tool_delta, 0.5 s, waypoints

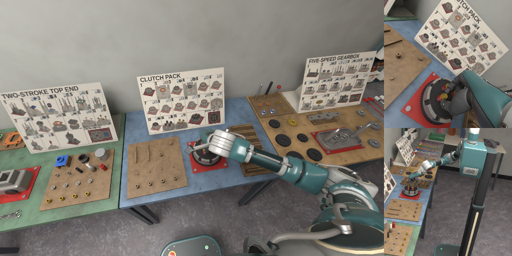R 55 625 361, 2 100 0, -25 0 97, 8, tips 16 30 124, 16 61 125, 7 45 63, -10 43 56, -22 42 50. Base. Head -11 53. Camera 1528, 0 80 60, 100 0 0

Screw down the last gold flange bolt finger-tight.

R501500500499501401501t499500500i499502500m500499508r500498508l501498506 B500500500
